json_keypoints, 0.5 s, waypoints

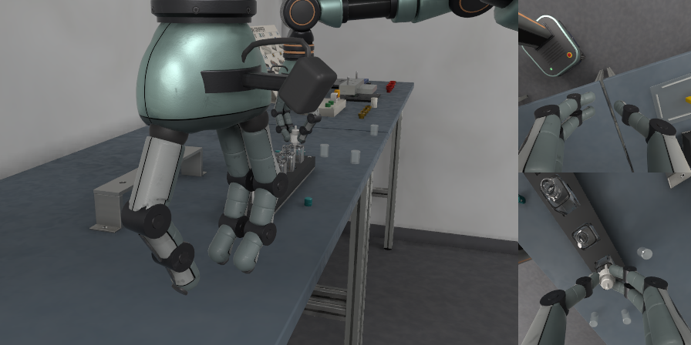R 352 -414 932, 0 -1 -100, 73 -68 0, 12, tips 0 -14 145, 12 14 146, -12 16 146. L 421 333 1013, 0 0 -100, 60 80 0, 26, tips 0 22 146, 12 -21 146, -12 -21 147. Base. Camera 374 656 1164, 5 -96 -28, -100 -5 0
{"right": {"points": [351.4, -413.3, 1051.7, 339.9, -403.0, 931.6, 363.2, -424.8, 931.8], "thumb": [0.0, -14.0, 145.0], "index": [11.5, 14.2, 145.8], "middle": [-11.5, 15.9, 145.9]}, "left": {"points": [421.1, 333.4, 1132.7, 434.9, 351.4, 1012.6, 407.4, 314.8, 1012.7], "thumb": [0.0, 21.8, 145.5], "index": [11.5, -21.3, 146.1], "middle": [-11.5, -20.8, 146.9]}, "base": [0.0, 0.0, 0.000]}

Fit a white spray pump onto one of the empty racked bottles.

{"right": {"points": [354.6, -414.0, 1050.5, 357.9, -405.2, 930.5, 351.2, -424.0, 930.6], "thumb": [0.0, 2.0, 137.9], "index": [11.5, 3.0, 141.7], "middle": [-11.5, 1.0, 139.9]}, "left": {"points": [421.3, 332.9, 1132.7, 435.1, 351.1, 1012.7, 407.4, 314.3, 1012.8], "thumb": [0.0, 22.4, 145.4], "index": [11.5, -21.4, 146.0], "middle": [-11.5, -21.4, 146.9]}, "base": [0.0, -0.1, 0.000]}
